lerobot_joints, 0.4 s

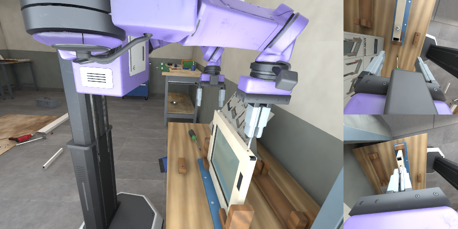R joints 105 62 78 103 -49 -109 -24, 504 -300 327, 1 -1 -100, -99 -15 -1, 8. L joints 116 31 60 114 -55 -62 7, 435 30 283, 4 -26 -97, -99 -15 0, 85. Torso joints 836. Base. Camera 353 -678 496, -11 92 -37, 99 13 5
{"right_j1.pos": 104.6, "right_j2.pos": 62.3, "right_j3.pos": 77.9, "right_j4.pos": 102.7, "right_j5.pos": -49.1, "right_j6.pos": -108.6, "right_j7.pos": -24.0, "right_grip.pos": 8, "left_j1.pos": 116.5, "left_j2.pos": 31.2, "left_j3.pos": 59.9, "left_j4.pos": 113.8, "left_j5.pos": -55.4, "left_j6.pos": -61.5, "left_j7.pos": 7.2, "left_grip.pos": 90, "t1.pos": 836.3, "forward.pos": 0.0, "left.pos": 0.0, "turn_left.pos": 0.0}

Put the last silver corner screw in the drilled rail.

{"right_j1.pos": 103.0, "right_j2.pos": 61.9, "right_j3.pos": 77.4, "right_j4.pos": 102.4, "right_j5.pos": -51.3, "right_j6.pos": -106.1, "right_j7.pos": -25.2, "right_grip.pos": 0, "left_j1.pos": 116.4, "left_j2.pos": 31.2, "left_j3.pos": 59.9, "left_j4.pos": 113.7, "left_j5.pos": -55.4, "left_j6.pos": -61.5, "left_j7.pos": 7.1, "left_grip.pos": 90, "t1.pos": 836.3, "forward.pos": -0.1, "left.pos": 0.0, "turn_left.pos": 0.0}
